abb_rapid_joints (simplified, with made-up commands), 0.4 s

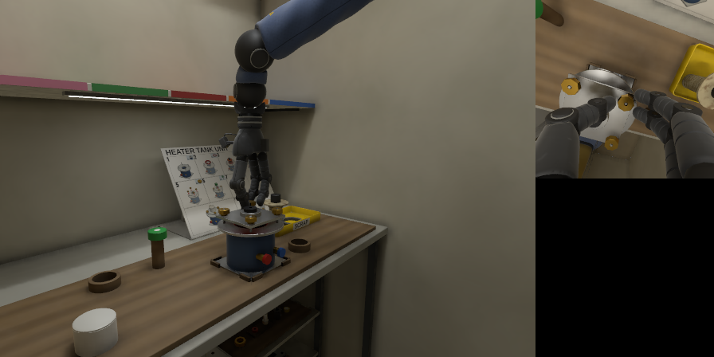R joints 117 20 -144 81 -50 31 -134, 921 -240 156, -1 0 -100, 25 -97 0, 27, tips 0 -25 177, 15 24 178, -15 24 178. Torso joints 724. Base. Camera 369 310 344, 66 -73 -17, -74 -67 1
MoveAbsJ [116.7,20.2,-143.6,81.0,-49.9,30.9,-134.3], v10, fine, tool0;
g_MoveTo 26.6;
Set_thumb [0.0,-25.3,176.6];
Set_index [15.2,23.7,177.7];
Set_middle [-15.2,23.9,177.8];
Set_torso [724.3];
Set_base [0.0,0.0,0.0];

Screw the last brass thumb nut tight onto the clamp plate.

MoveAbsJ [116.7,20.2,-143.5,81.0,-49.9,30.8,-134.0], v10, fine, tool0;
g_MoveTo 18.7;
Set_thumb [0.0,-20.3,176.6];
Set_index [15.2,19.7,177.7];
Set_middle [-15.2,19.9,177.8];
